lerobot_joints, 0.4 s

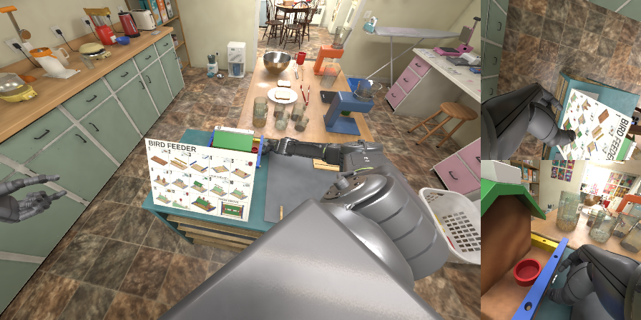R joints 22 62 -54 71 25 -18 100, 522 -487 17, 34 32 -88, 69 -72 0, 21, tips 13 16 104, 13 62 105, 5 36 62, -8 33 56, -18 33 50. L joints 117 66 -118 108 117 -59 135, 505 201 355, 22 -89 -40, 2 -41 91, 25, tips 13 -13 105, 13 -66 106, 6 -37 62, -8 -34 56, -18 -33 50. Torso joints 882. Base. Head -35 52. Camera 115 -44 685, 50 -35 -79, -57 -82 0
{"right_j1.pos": 22.3, "right_j2.pos": 62.5, "right_j3.pos": -54.0, "right_j4.pos": 70.9, "right_j5.pos": 24.9, "right_j6.pos": -18.4, "right_j7.pos": 100.4, "right_grip.pos": 26, "right_thumb_x.pos": 12.6, "right_thumb_y.pos": 16.0, "right_thumb_z.pos": 104.4, "right_index_x.pos": 12.7, "right_index_y.pos": 62.1, "right_index_z.pos": 105.1, "right_middle_x.pos": 5.4, "right_middle_y.pos": 36.4, "right_middle_z.pos": 62.3, "right_ring_x.pos": -8.3, "right_ring_y.pos": 33.4, "right_ring_z.pos": 55.8, "right_little_x.pos": -17.8, "right_little_y.pos": 32.6, "right_little_z.pos": 50.2, "left_j1.pos": 117.4, "left_j2.pos": 65.5, "left_j3.pos": -117.7, "left_j4.pos": 108.3, "left_j5.pos": 116.8, "left_j6.pos": -59.3, "left_j7.pos": 134.9, "left_grip.pos": 31, "left_thumb_x.pos": 12.9, "left_thumb_y.pos": -13.1, "left_thumb_z.pos": 104.5, "left_index_x.pos": 12.9, "left_index_y.pos": -65.5, "left_index_z.pos": 105.7, "left_middle_x.pos": 5.5, "left_middle_y.pos": -36.5, "left_middle_z.pos": 62.4, "left_ring_x.pos": -8.4, "left_ring_y.pos": -33.9, "left_ring_z.pos": 55.6, "left_little_x.pos": -17.7, "left_little_y.pos": -33.2, "left_little_z.pos": 49.8, "t1.pos": 881.9, "forward.pos": 0.0, "left.pos": 0.0, "turn_left.pos": 0.0, "pan.pos": -35.0, "tilt.pos": 51.9}

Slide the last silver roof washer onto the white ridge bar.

{"right_j1.pos": 22.4, "right_j2.pos": 62.0, "right_j3.pos": -54.0, "right_j4.pos": 70.3, "right_j5.pos": 24.9, "right_j6.pos": -18.1, "right_j7.pos": 100.2, "right_grip.pos": 26, "right_thumb_x.pos": 12.8, "right_thumb_y.pos": 15.7, "right_thumb_z.pos": 104.5, "right_index_x.pos": 12.5, "right_index_y.pos": 61.9, "right_index_z.pos": 105.2, "right_middle_x.pos": 5.3, "right_middle_y.pos": 36.9, "right_middle_z.pos": 62.4, "right_ring_x.pos": -8.3, "right_ring_y.pos": 33.5, "right_ring_z.pos": 56.0, "right_little_x.pos": -17.7, "right_little_y.pos": 32.5, "right_little_z.pos": 50.5, "left_j1.pos": 117.4, "left_j2.pos": 65.5, "left_j3.pos": -117.7, "left_j4.pos": 108.3, "left_j5.pos": 116.8, "left_j6.pos": -59.3, "left_j7.pos": 134.9, "left_grip.pos": 32, "left_thumb_x.pos": 13.0, "left_thumb_y.pos": -13.0, "left_thumb_z.pos": 104.5, "left_index_x.pos": 12.9, "left_index_y.pos": -65.6, "left_index_z.pos": 105.7, "left_middle_x.pos": 5.5, "left_middle_y.pos": -36.5, "left_middle_z.pos": 62.5, "left_ring_x.pos": -8.4, "left_ring_y.pos": -33.8, "left_ring_z.pos": 55.0, "left_little_x.pos": -17.5, "left_little_y.pos": -33.2, "left_little_z.pos": 49.9, "t1.pos": 881.9, "forward.pos": -0.1, "left.pos": -0.1, "turn_left.pos": 0.0, "pan.pos": -34.9, "tilt.pos": 51.9}
